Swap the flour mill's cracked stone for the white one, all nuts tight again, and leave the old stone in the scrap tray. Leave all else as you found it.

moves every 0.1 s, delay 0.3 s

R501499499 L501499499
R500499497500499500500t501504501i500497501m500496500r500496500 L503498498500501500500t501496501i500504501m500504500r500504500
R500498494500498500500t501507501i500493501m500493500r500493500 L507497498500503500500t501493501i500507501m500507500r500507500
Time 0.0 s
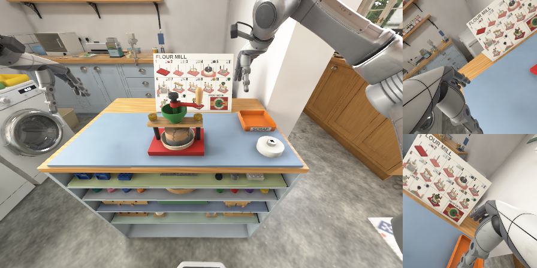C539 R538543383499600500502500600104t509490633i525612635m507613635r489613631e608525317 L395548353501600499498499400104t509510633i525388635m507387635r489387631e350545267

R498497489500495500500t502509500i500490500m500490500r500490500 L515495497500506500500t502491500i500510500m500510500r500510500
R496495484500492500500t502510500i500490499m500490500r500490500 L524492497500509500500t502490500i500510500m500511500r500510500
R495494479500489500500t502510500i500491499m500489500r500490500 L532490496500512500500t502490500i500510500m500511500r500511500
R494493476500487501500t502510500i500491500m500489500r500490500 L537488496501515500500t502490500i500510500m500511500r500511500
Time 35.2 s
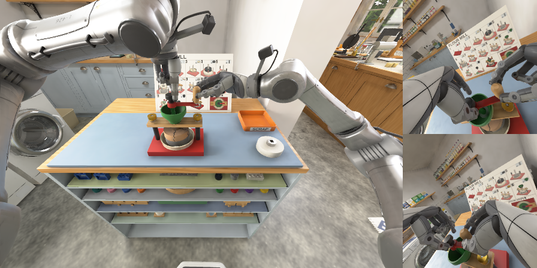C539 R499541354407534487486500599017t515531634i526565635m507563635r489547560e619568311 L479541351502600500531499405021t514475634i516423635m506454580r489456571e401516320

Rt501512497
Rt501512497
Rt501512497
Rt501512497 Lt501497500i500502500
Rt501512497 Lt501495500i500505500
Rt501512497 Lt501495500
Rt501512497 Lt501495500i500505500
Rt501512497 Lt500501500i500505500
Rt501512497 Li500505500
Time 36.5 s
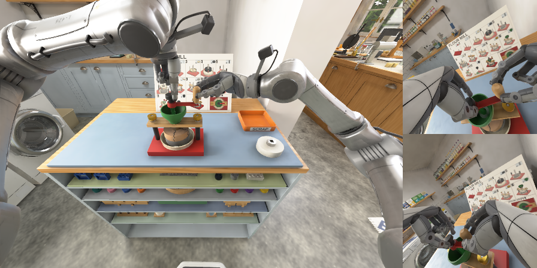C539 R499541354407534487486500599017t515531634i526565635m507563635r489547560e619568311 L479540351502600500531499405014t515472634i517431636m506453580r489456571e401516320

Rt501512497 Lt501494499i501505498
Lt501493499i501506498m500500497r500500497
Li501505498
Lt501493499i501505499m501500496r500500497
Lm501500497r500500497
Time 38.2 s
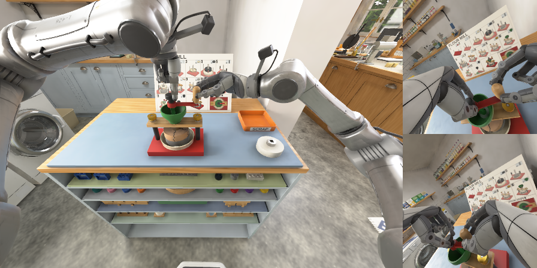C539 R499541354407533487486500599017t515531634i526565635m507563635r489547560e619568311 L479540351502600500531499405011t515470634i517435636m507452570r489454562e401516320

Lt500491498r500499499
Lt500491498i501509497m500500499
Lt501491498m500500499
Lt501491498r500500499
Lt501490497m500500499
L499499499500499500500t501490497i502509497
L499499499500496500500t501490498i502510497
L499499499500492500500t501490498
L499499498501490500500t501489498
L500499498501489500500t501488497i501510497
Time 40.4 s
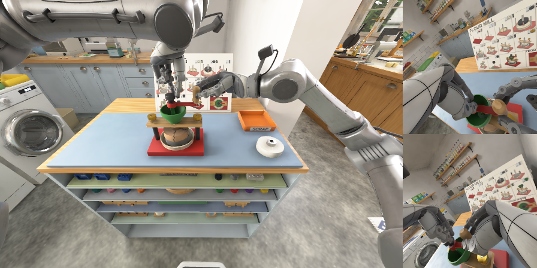C539 R498541354407533487486500599017t515531634i526565635m507563635r489547560e619568310 L479540352502600501570500429001t517463633i518439634m507452568r489453560e410498315

L499499498500489500500t499496499
L499499498500491500500t499497499
L499499498500495500500t499497500
Lt499497500i501507498
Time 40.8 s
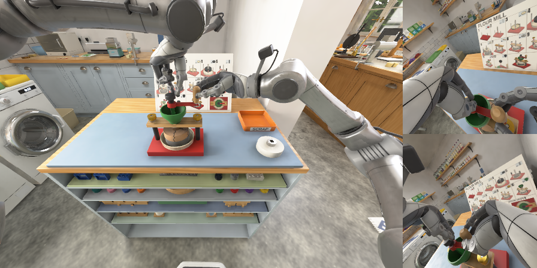C539 R499541354407533487486500599017t515531634i526565635m507563635r489547560e619568310 L479540352502600502580500440000t517459632i518441634m507452568r489453560e413494314

Lt499497499
Lt499496499i501507498
Lt500497499i501506498e503496498
Lt499503500i500498500m500500502r500501503
Lt498512502i499486502m499501508r500501506
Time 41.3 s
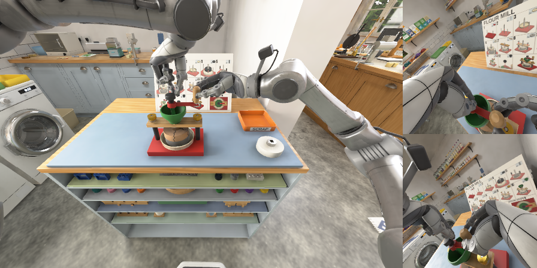C539 R499541354407533487486500599017t515531634i526565635m507563635r489547560e619568310 L479540353502600502583500444000t517458632i518444634m507452568r489453560e415493313

Lt497516502i498480502m499501507r500503508
Li498480501m500501509r500503508
L499499498500500500500m500500506r500501505
L500499499i499497500m500501504r500500503
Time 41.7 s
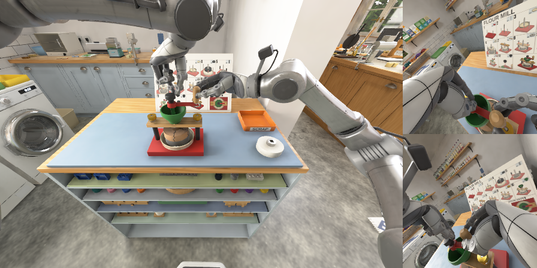C539 R498541354407533487486500599017t515531634i526565635m507563635r489547560e619568310 L479540353502600502583500444004t516465633i518438635m507453573r489455564e415491313

Lm500500501
hold
Li500501500
Li500501500
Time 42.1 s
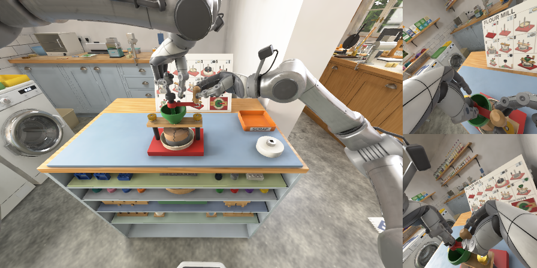C539 R499541354407534487486500599017t515531634i526565635m507563635r489547560e619568311 L479540353501600502583500444021t514475634i516422635m507453580r489457571e415491313

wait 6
L499499498500502500500t500503500i500498500e499499499
L498499497500504500500t499506500i500495500e497496496
L497499496500508500500i500495500e494492491
L496499496499512500500e490490488
L495499496499515500500e487490486
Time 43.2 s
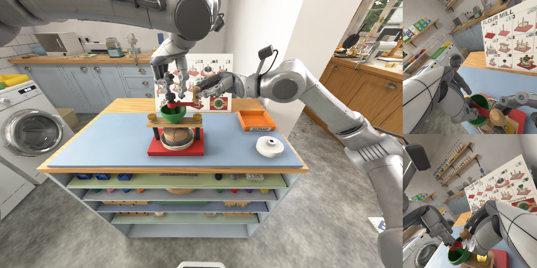C539 R499541354407533487486500599017t515531634i526565635m507563635r489547560e619568310 L479540352501600502581500442024t514477634i516421636m507453580r489457571e414490312

L495500495500517500500e485492486
L495500495500518500500e484494486
L495499495500518500500
L496499497500518500500
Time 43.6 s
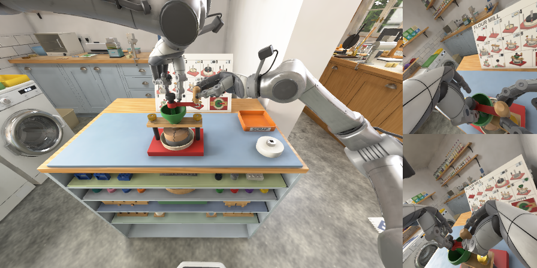C539 R499541354407533487486500599017t515531634i526565635m507563635r489547560e619568311 L478540351501600500568500427029t513481634i516418636m507453580r489457571e410486306

L498500498500518500500
L499500499500518500500
L499500498500518499500
L499499498500517499500
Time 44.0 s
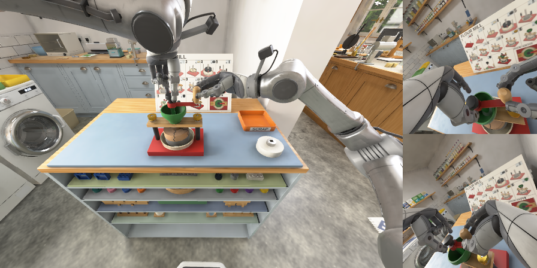C539 R499541354407534487486500599017t515531634i526565635m507563635r489547560e619568311 L477540350500600500547500412029t513481634i516418636m507453580r489457571e402487303

L499499499500517500500
L500499499500518500500
L500500499500518499500
L499500498500518499500
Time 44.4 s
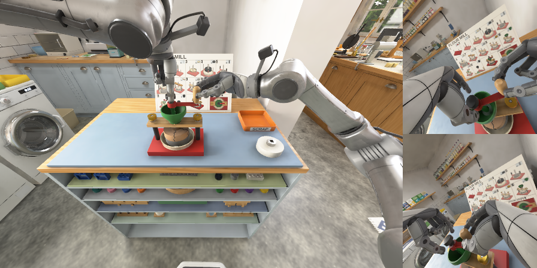C539 R499541354407534487486500599017t515531634i526565635m507563635r489547560e619568311 L477541350500600500523500403029t513481634i516418636m507453580r489457571e395491301

L499499498500518499500
L499499499500516500500
L500499499500514500500
L500500499500510499500
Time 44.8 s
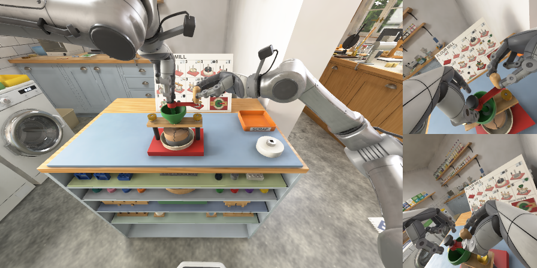C539 R499541354407534487486500599017t515531634i526565635m507563635r489547560e619568311 L477541350500600499497499400029t513481634i516418636m507453580r489457571e389495300

L499499499500506499500
L499499498
hold
hold
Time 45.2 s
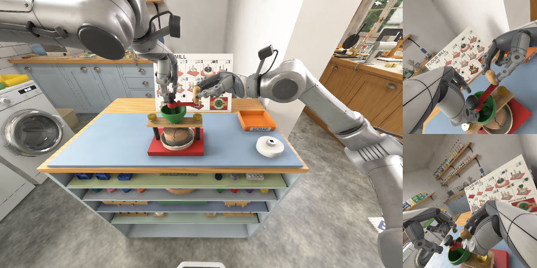C539 R499541354407534487486500599017t515531634i526565635m507563635r489547560e619568311 L477541350500600499482499402029t513481634i516418636m507453580r489457571e385498299

hold
L500500499500505500500
L500500500500512500500
L499499500500524500500
L499499499500533500500
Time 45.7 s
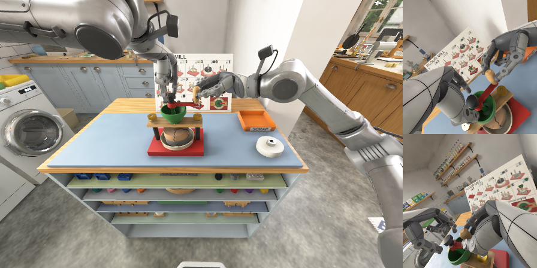C539 R499541354407534487486500599017t515531634i526565635m507563635r489547560e619568311 L477541350500600499481499402029t513481634i516418636m507453580r489457571e385498299

L499499499500538500500
L499499499500540499500
L500499499500540499500
L500499499500539499500
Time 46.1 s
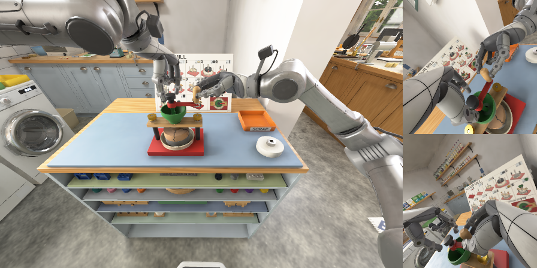C539 R499541354407534487486500599017t515531634i526565635m507563635r489547560e619568311 L477541350499600499447499415029t513481634i516418636m507453580r489457571e379504298

L500499499499539500500
L500499499499540500500e511515520
L500499499499540500500
L500498499499540500500
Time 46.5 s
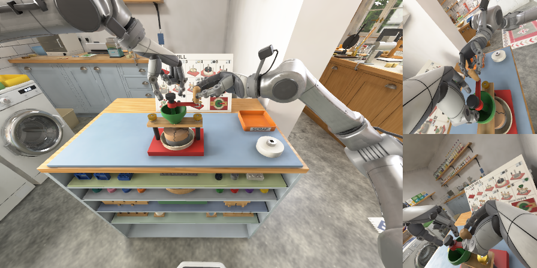C539 R499541354407534487486500599017t515531634i526565635m507563635r489547560e619568311 L477541350499600500410499457029t513481634i516418636m507453580r489457571e378511301

L500499499499540500500
L501499498499539500500e527513527
L501500498499530500500
L501499498500519500500
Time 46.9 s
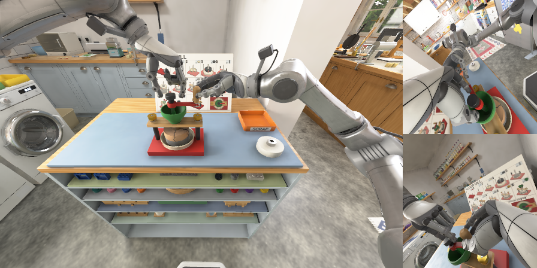C539 R499540354407534487486500599017t515531634i526565635m507563635r489547560e619568311 L476540350499600500401499512029t513481634i516418636m507453580r489457572e385517310

L500499498500509501500
hold
hold
hold
